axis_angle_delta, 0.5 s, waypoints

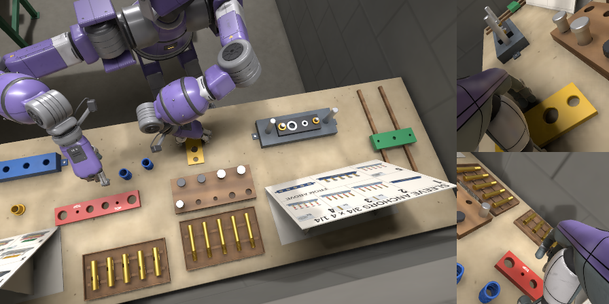R 440 -336 152, 0 0 -100, 100 0 0, 39, tips 15 9 116, 15 84 116, 6 43 74, -10 40 66. L 412 -62 15, 0 0 -100, -25 -97 0, 79, tips 15 0 124, 23 -94 126, 7 -94 125, -10 -40 66. Base. Camera 748 -120 920, -27 16 -95, 41 91 4

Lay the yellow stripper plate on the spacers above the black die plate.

right position: 0.0 0.0 0.0; gripper: 3.9; thumb: 0.0 0.0 0.0; index: 0.0 0.0 0.0; middle: 0.0 0.1 0.1; ring: 0.0 0.0 -0.1
left position: 0.0 0.0 -0.1; rotation: -0.97 0.05 -0.23 0.1; gripper: 6.4; thumb: 0.0 -0.9 0.0; index: 0.0 0.7 0.0; middle: 0.0 0.9 0.0; ring: 0.0 0.0 0.0
